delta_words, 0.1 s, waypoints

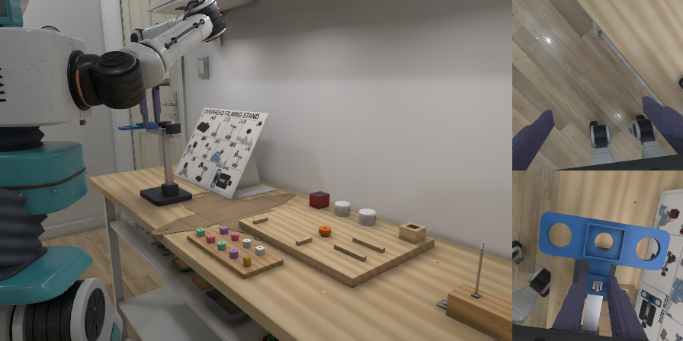R -338 123 1202, 2 100 1, 80 -2 60, 27. L -632 113 1202, 0 100 0, 100 0 6, 128. Base. Camera 359, 0 23 97, 100 1 0

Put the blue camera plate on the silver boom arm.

R down 1 tipaway 0 open 17 L right 0 B500500500
